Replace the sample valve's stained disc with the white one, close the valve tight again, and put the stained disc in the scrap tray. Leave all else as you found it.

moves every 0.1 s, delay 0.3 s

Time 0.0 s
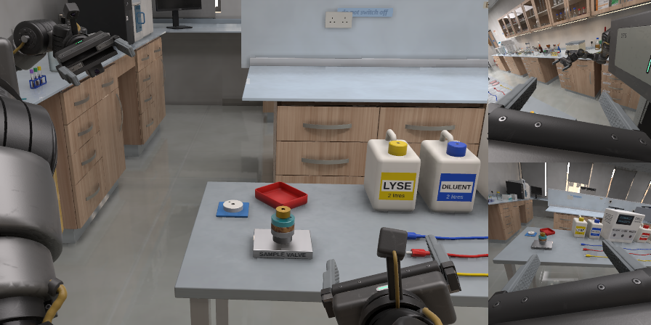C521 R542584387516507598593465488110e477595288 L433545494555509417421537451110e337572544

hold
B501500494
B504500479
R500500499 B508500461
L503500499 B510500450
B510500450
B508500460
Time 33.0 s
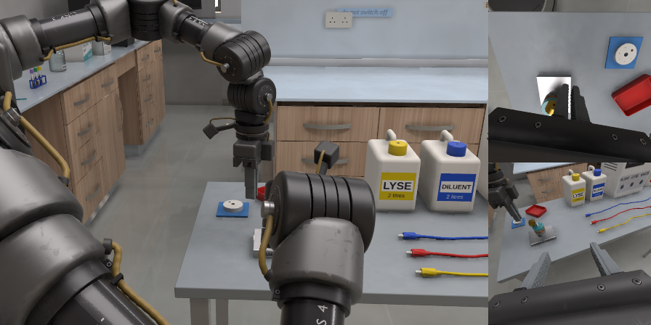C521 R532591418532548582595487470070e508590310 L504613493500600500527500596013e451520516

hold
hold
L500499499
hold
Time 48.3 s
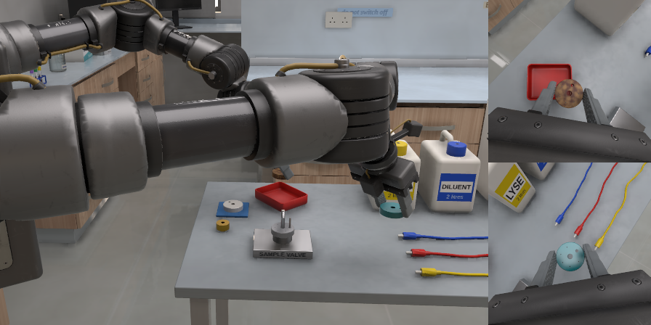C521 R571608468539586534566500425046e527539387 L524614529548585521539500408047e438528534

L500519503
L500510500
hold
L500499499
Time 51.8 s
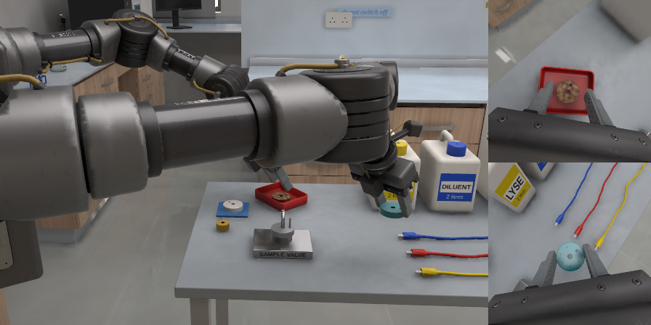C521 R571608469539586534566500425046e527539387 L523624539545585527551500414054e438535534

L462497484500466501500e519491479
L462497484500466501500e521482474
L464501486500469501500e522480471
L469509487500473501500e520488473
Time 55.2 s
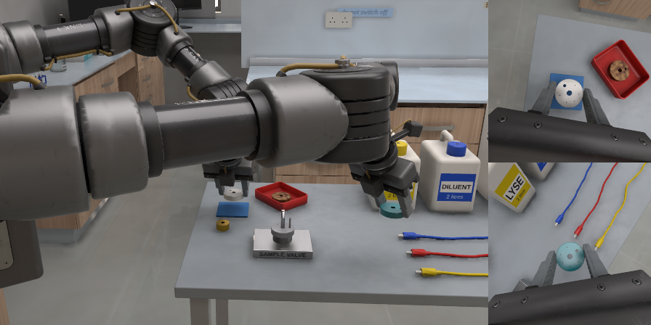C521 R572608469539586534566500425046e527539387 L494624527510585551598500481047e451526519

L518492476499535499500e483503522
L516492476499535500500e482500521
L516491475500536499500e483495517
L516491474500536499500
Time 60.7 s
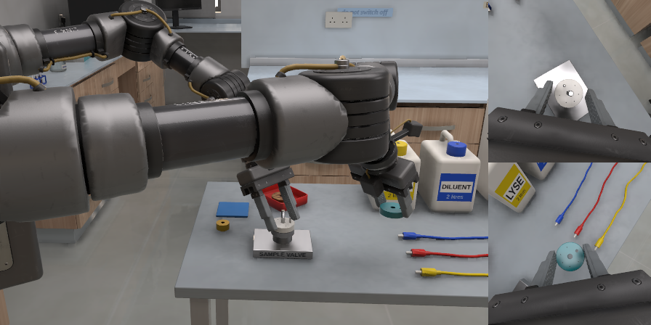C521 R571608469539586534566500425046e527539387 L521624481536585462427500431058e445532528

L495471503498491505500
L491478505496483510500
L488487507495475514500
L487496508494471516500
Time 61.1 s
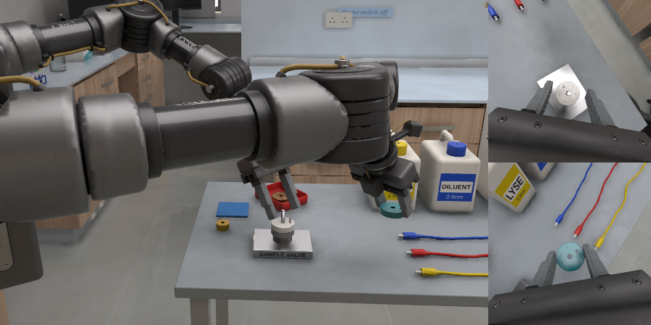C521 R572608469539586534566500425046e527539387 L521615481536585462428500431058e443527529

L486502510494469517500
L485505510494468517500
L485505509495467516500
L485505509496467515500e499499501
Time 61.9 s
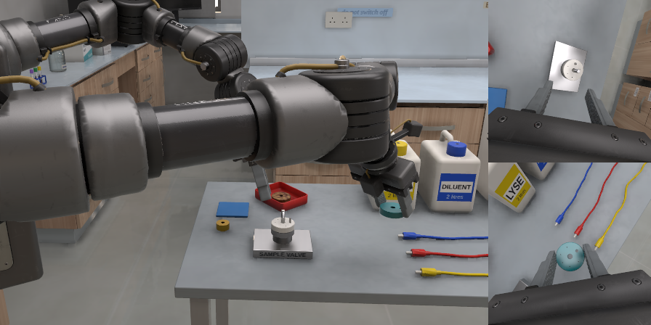C521 R571608469539586534566500425046e527539387 L511611488526593473501472404058e440524531

L485505510499466512500
R499499500 L485504509499465511500
R492499502500498500500 L485504509500465511500
R482499505500497500500 L485504510501465510500
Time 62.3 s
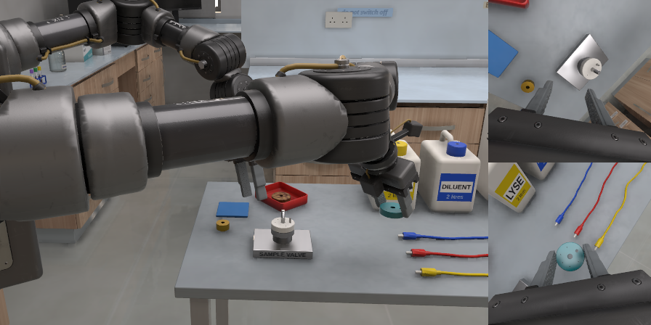C521 R571608468539586534566500425046e527539387 L505613491520596479544472415058e439525532

R469499509500495500500 L485504509501465510500e501500499
R459499513500493500500 L485504509501465509500
R451498515500492500500 L485505509502465508500
R447498516500491500500 L485506509503466507500
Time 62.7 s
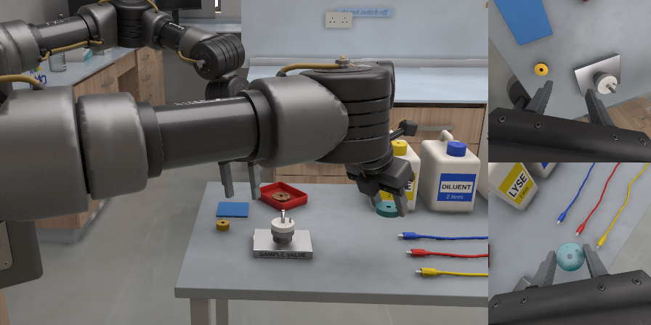C521 R570608469538586535567500426046e527539386 L499615495513598486582482446058e439527532

R446499516500491500500 L486509509503467507500
R446499516500491500500 L487513508503469506500e504499496
R447499516500492501500 L490520506503475504500e504502497
R449500515500492501500 L492524505503482503500
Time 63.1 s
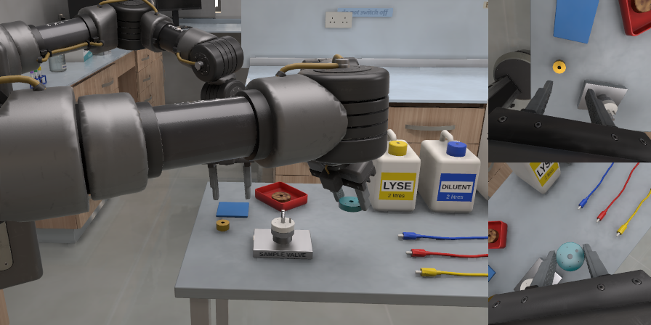C521 R550608475535585539575500434046e527539388 L493617499506600494600494497058e439528533

R458505512500493500500 L495524503502491502500
R469511509500495500500 L498518501
R483514505500497500500 L500510500500500500500
R494513501
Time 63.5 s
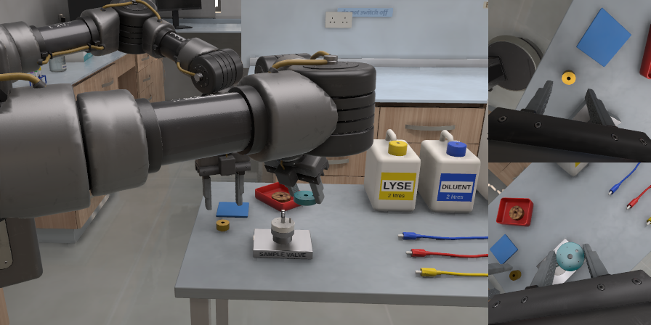C521 R529607481530585543582500443046e524539393 L489624502501600499595500532058e441530532

R499508500
R500503500
hold
hold
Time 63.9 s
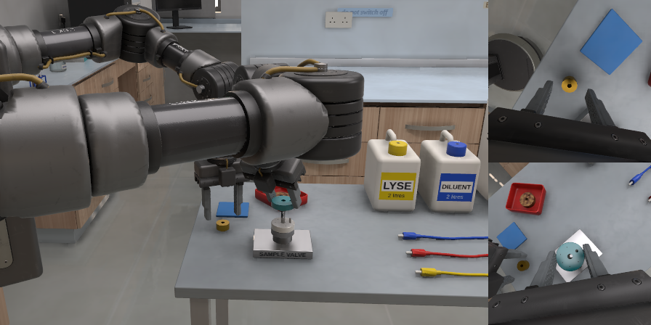C521 R521612484528585544585500447046e522542397 L488629503500600500594500535058e441534531

hold
R500500500500499500500 L500501499
R500500500500498500500 L500503499
R500502500 L500505499500501500500
R500503500 L499505500500502500500
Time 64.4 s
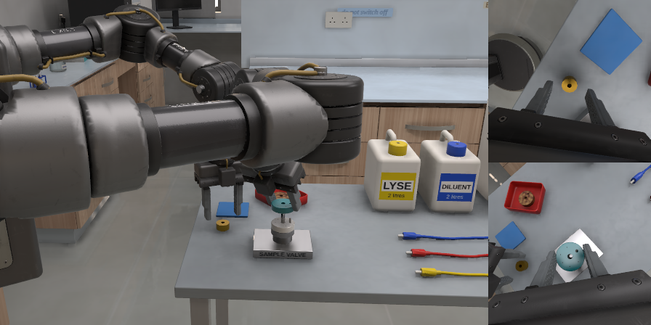C521 R521613484528585544585500447046e522543397 L488629503500600500594500535058e441534531

R500505500 L499505500
R500505500 L499505500500501500500
R500505500 L500505500
R500505500 L500505500
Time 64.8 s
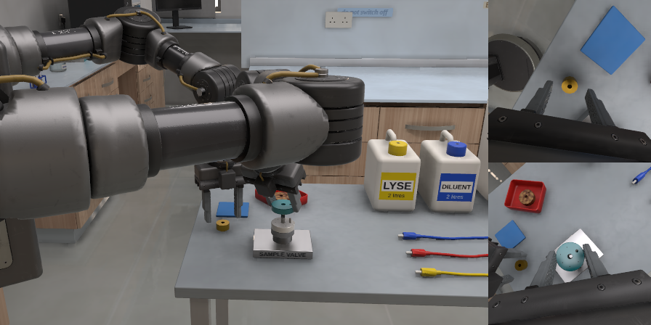C521 R521614484527585545586500449046e522544396 L488631502500600500594500533058e442535531

R500505500 L500505500
R500505500 L500505499
R500505500 L500505499
R499505499 L500505500
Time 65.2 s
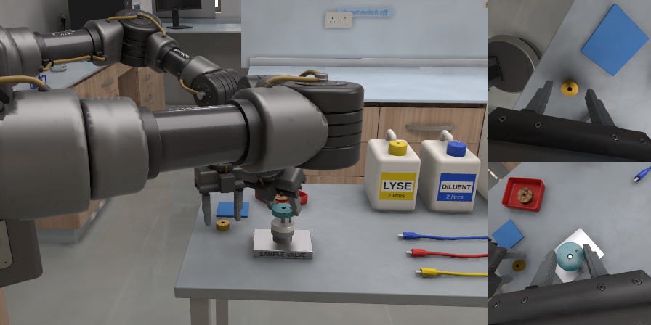C521 R521616484527585545586500449046e522545396 L488633502500600500595500533058e442536531

R499505499 L500505500
R499507499 L500505500
R499509499 L500504500
R500500500 L500499501
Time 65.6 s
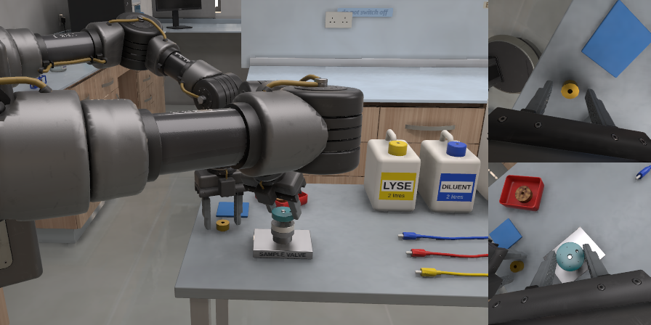C521 R521618484527585545586500448046e522546396 L488635502500600500595500532058e442538531

R501496501500500500500
hold
hold
L500499499
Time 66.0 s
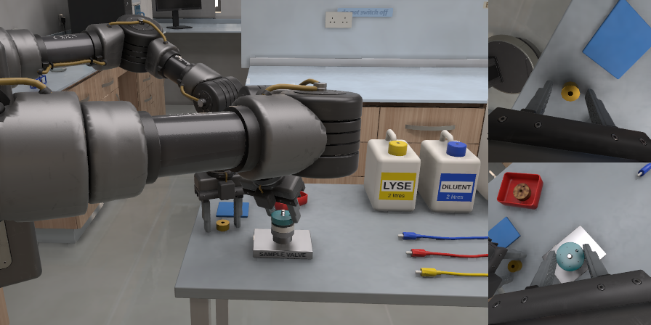C521 R521620484527585545586500449046e522548396 L488636502500600500595500532058e442539531

hold
R500500499 L501501500
L500503500
L500503500
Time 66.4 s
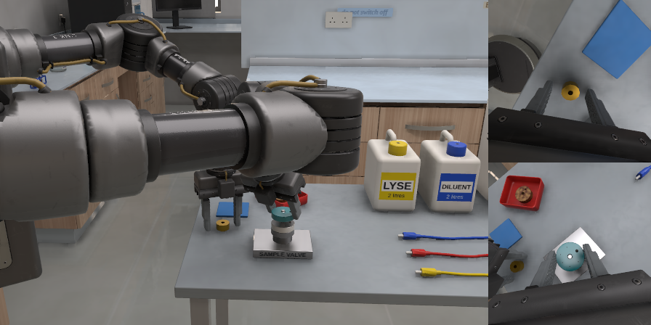C521 R521618484527585545586500448046e522547396 L488636502500600500595500533058e442539531

R499502500
R499504500 L500501500
R499506500
R500505499
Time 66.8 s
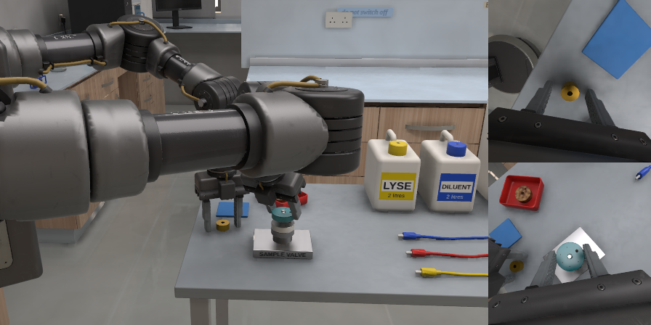C521 R521618484527585545586500448046e522547396 L488637502500600500595500532058e442539531

R500505500
R500504500
hold
hold
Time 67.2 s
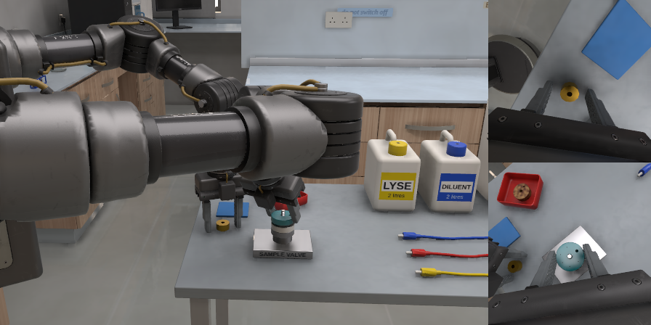C521 R521620484527585545586500448046e522548396 L488637502500600500595500533058e442539531

R500502500500500501514 L500500500500500500460
L500500500500500500460
L500500500500500500460
R500500500 L500500500500500500460
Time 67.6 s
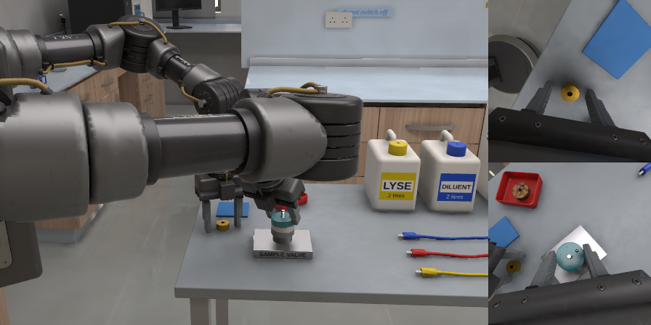C521 R521621484527585545586500449046e522549396 L488637502500600500595500532058e442539531

L499499500500500500465
hold
R500494500
R500480500
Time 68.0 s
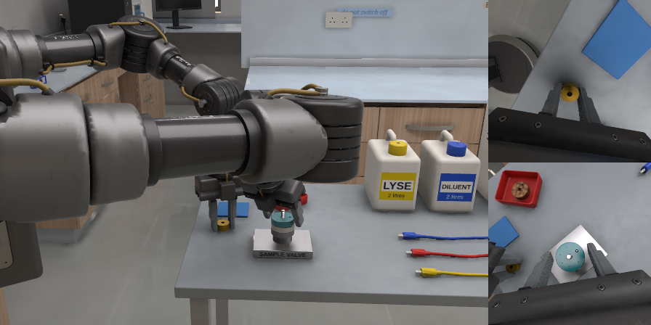C521 R521622484527585545586501449060e522549396 L488637502500600500595500532028e442539531

R501468495 L501495500
R503464484500502500500 L500483500
R505467471499505500500 L502470498500497500500
R507476457499508500500e512477474 L507461495500490500500
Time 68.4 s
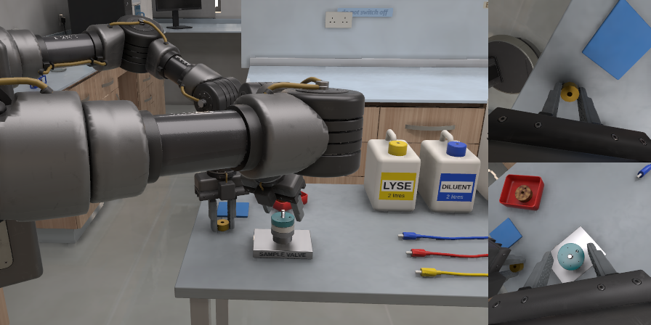C521 R521618484527585545586501448060e522547396 L488637502500600500595500532028e442539531

R508483447499509500500e513471466 L512462491500481501500e507470489
R510487443500510500500e512465462 L518470488500472501500e512475483
R510487442500510500500e508462461 L522480486500466500500e515484481
R509487442499510501500e505464461 L523487485500464500500e517488478
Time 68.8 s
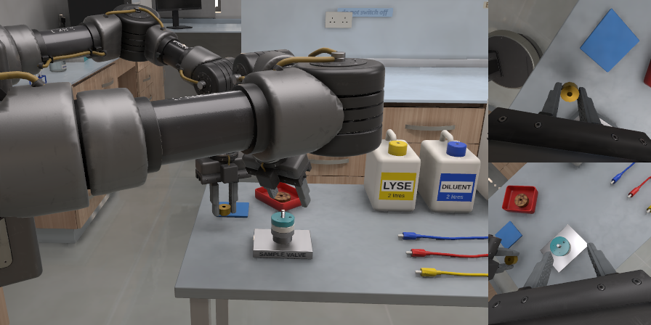C521 R522606474529585543583500444060e526538389 L489627502500600500593500538028e442533531

R509487443499510501500e504470460 L523489486500464500500
R509488444499510500500e501470460 L522489486500464500500e516496479
R508489447500509500500e499474462 L522490485500464500500e515495477
R507490454500508500500e499481465 L523490485501464500500e515496475
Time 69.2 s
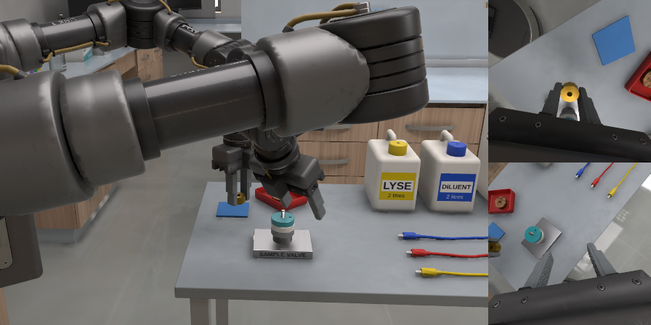C521 R527599449536585539573500432060e530524373 L498617496500600500563501577028e447525524

R505492463500506500500 L523490486501464500500e515495474
R504494473499505500500 L523489486500464500500e514496474
R503496483499503500500e497490488 L523489487500464499500e514499475
Re498492495 L521490487500465499500e513503475
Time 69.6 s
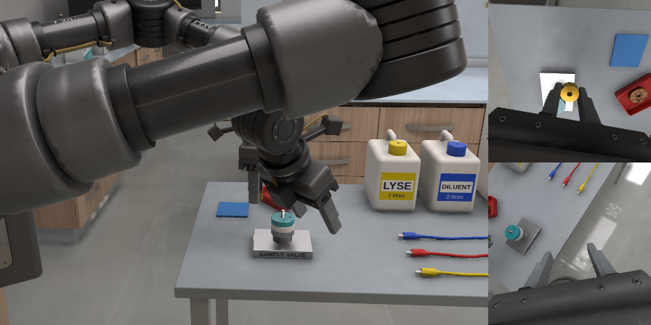C521 R530595429540585535565501424060e530514358 L507613490499600500518500598028e454523514

R500499498 L519495488500469500500e512503475
L515503490500475500500e511504477
L511510493500483500500e508508484
L505513497e505510492
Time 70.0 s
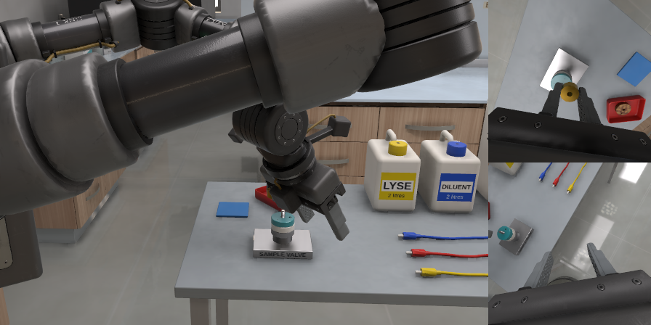C521 R531594423541585533562500422060e529511352 L516609485500600500469500595028e459523504

L501512500e502510499
L500507500500500499500e501505500
L500502500
hold
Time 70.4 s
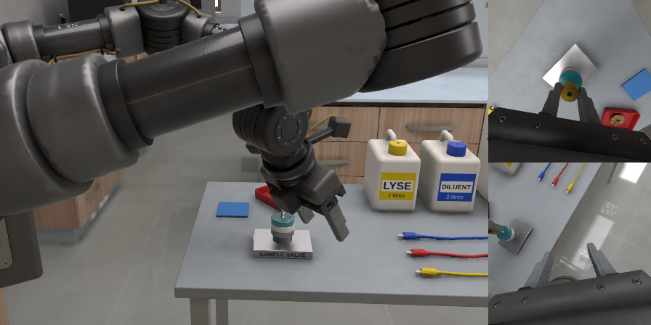C521 R531594423541585533562500422060e529511352 L520613482499600500451500587028e463526497

L499499500500500500500
R500500500
hold
L500501501
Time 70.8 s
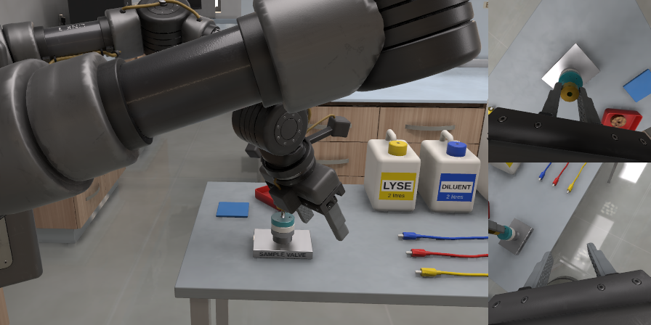C521 R531594423541585533562500422060e529511352 L520614482500600500451500587028e463527497

L500503501
L499505500
L499505500
L499505500
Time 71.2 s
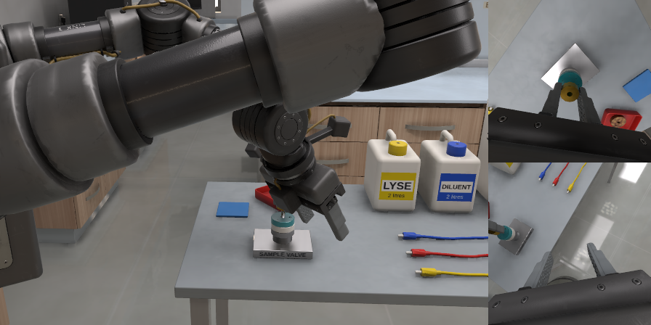C521 R531594423541585533562500422060e529511352 L520614483500600500451500587028e463527498

L500505500
L500505500
L500504500
hold
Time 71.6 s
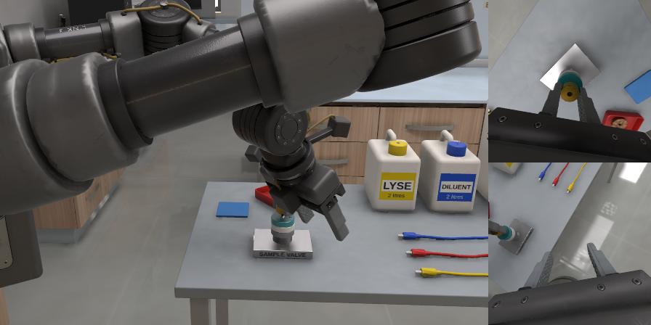C521 R531594423541585533562500422060e529511352 L520617483500600500451500587028e463529498

hold
hold
hold
hold
hold
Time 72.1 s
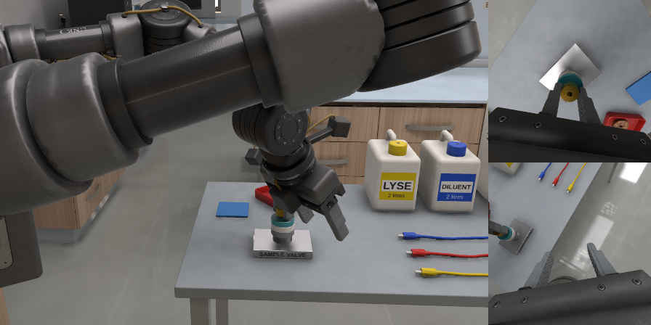C521 R531594423541585533562500422060e529511352 L520618483500600500451500587028e463530498

L500500501500511500500
L500501501500525500500
L500501501500540500500
L500501501500550500500e500487495
L500501501500556500500
L500501501500557500500
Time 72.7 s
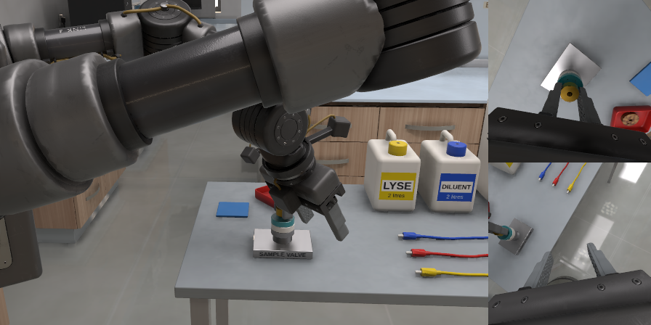C521 R531594423541585533562500422060e529511352 L520618483500600500471500596028e463529497

L500501501500558500500e500496498
L500501501500558500500
L500501501500558500500e499499501
L500501501500558500500e500501500
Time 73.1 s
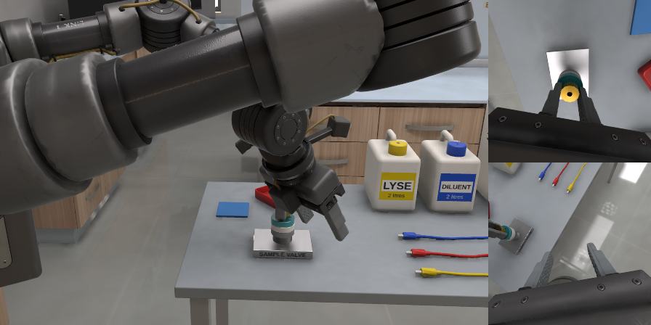C521 R531594423541585533562500422060e529511352 L520618482500600500545500590028e463524495

L500501501500557500500e500502501
L500501501500557500500e500502501
L500501501499557500500
L500501501499557500500e500501501
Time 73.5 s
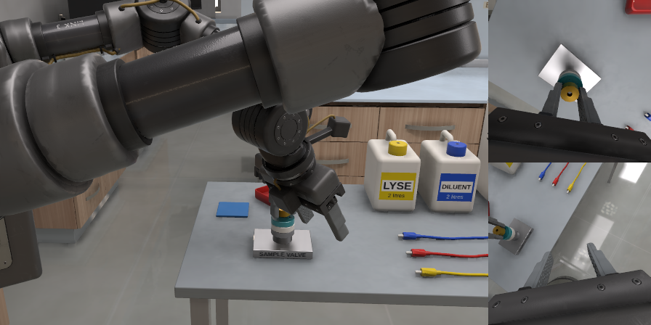C521 R531594423541585533562500422060e529511352 L520618482500600500592500540028e463524495

L500501501500557500500e500502501
L500501501500558500500e500502501
L500501501500558500500e500501500
L501501501500558500500e500501500
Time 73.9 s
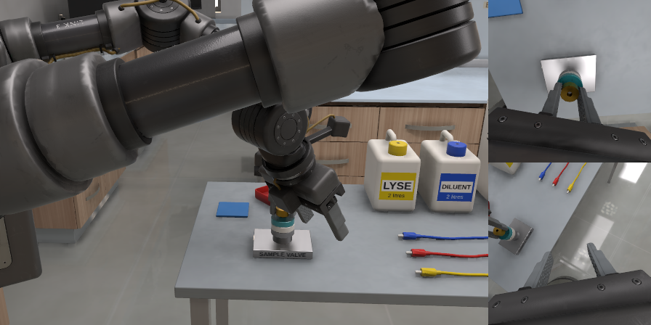C521 R531594423541585533562500422060e529511352 L520618482500600500589500454028e463523495

L501501501499557500500
L501501501499557500500e500500500
L501501501499557500500e500502501
L501501500499557500500e500502501
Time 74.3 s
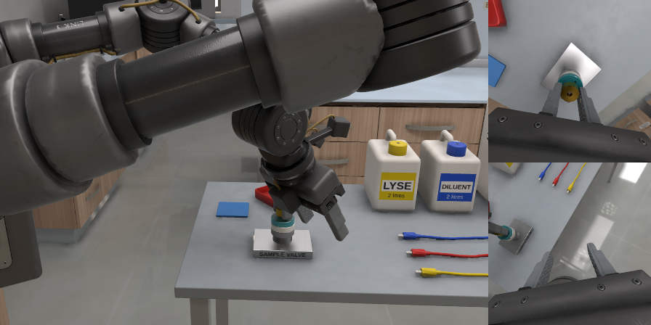C521 R531594423541585533562500422060e529511352 L520618482500600500529500404028e463524495

L501501500499557500500e500500500
L501501500499558500500e500500500
L501501500499558500500e500500500
L501501500499558500500e500500500
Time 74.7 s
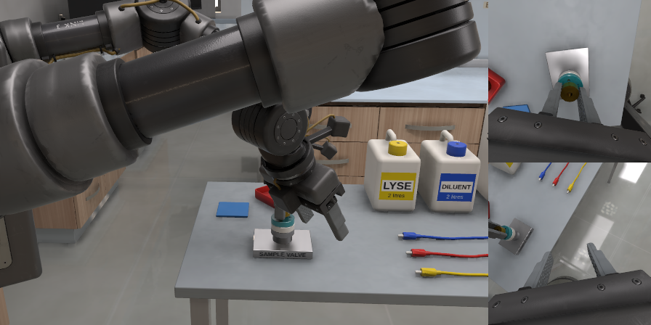C521 R531594423541585533562500422060e529511352 L520618483500600500453500412028e463524495

L500501500499557500500
L500501500499557500500e500494497
L500501500499558500500
L500501500499554500500
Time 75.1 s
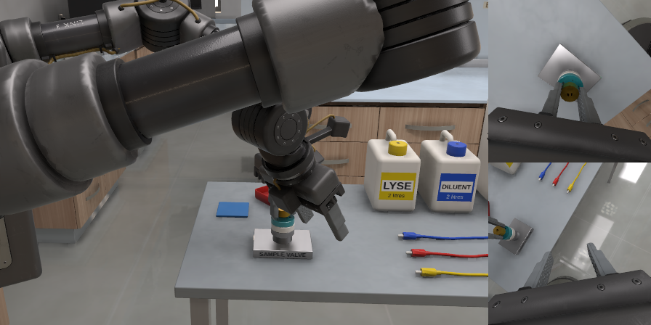C521 R531594423541585533562500422060e529511352 L520618483500600501407500463028e463523495

L500501500500536500500
hold
hold
hold
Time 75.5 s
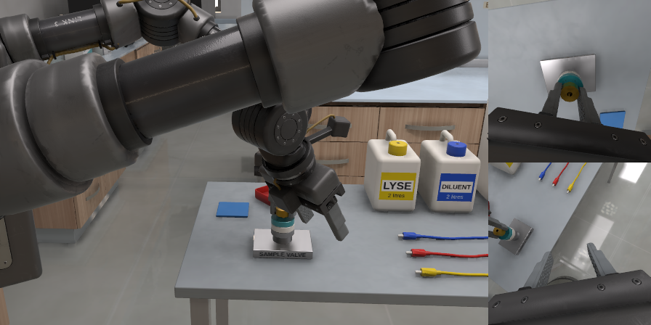C521 R531594423541585533562500422060e529511352 L520618483500600500411500545028e463520493

L500501500500500500514
L500501500500500500508
hold
hold
L500500500500488500500
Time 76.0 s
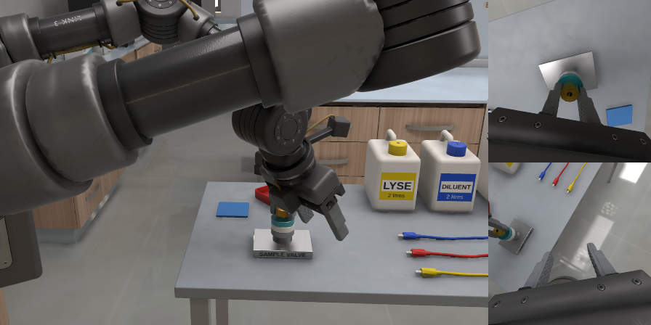C521 R531594423541585533562500422060e529511352 L520618483500600500414500551028e463519492

L500499500500467500500
L500499500500450500500
L500499500500444500500
L500500500500444500500
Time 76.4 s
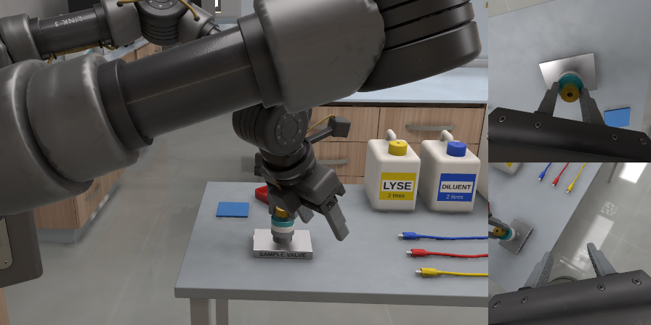C521 R531594423541585533562500422060e529511352 L520619483500600500409500541036e463519492

L500500500500444500500
L499500500500443500500
L499500500500444500500
L500500500500444501500
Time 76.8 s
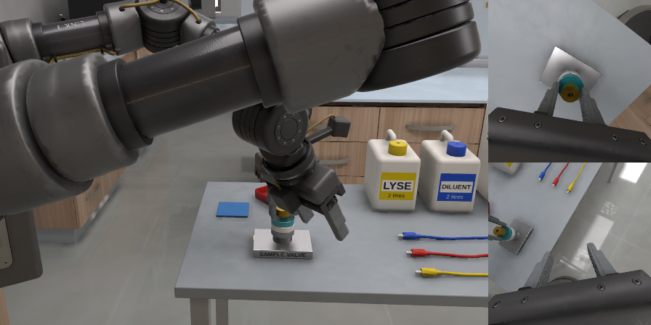C521 R531594423541585533562500422060e529511352 L520618483500600500406500467036e463524495

L500500500500444501500
L500500500500443500500e500506502
L500500500500444500500e500500500
L500500500500443500500e500497499
